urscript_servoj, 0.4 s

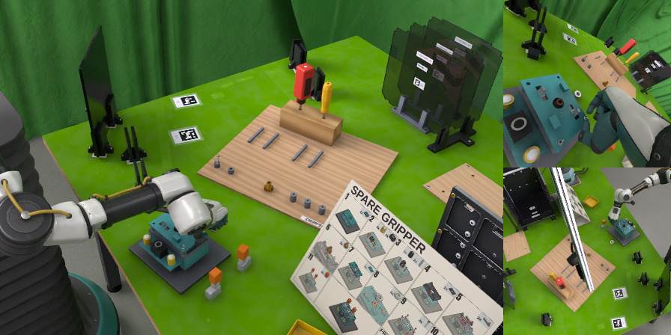R joints -7 58 90 89 -51 -50, 398 -466 94, 6 4 -100, 80 60 7, 6, tips 17 32 106, 18 62 108, 7 43 74, -10 40 66, -21 39 59. Torso joints 415. Base. Camera -92 -1220 1088, 48 58 -66, 78 -62 3
servoj([-0.1262, 1.0200, 1.5628, 1.5454, -0.8977, -0.8696])
rq_move(240)
set_thumb([0.017, 0.032, 0.106])
set_index([0.018, 0.062, 0.108])
set_middle([0.007, 0.043, 0.074])
set_ring([-0.010, 0.040, 0.066])
set_little([-0.021, 0.039, 0.059])
set_torso([0.415])
set_base([0.000, 0.000, 0.0000])

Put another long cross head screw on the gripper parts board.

servoj([-0.1256, 1.0079, 1.5572, 1.5366, -0.8981, -0.8765])
set_index([0.018, 0.062, 0.107])
set_ring([-0.010, 0.041, 0.066])
set_base([0.000, 0.000, -0.0003])
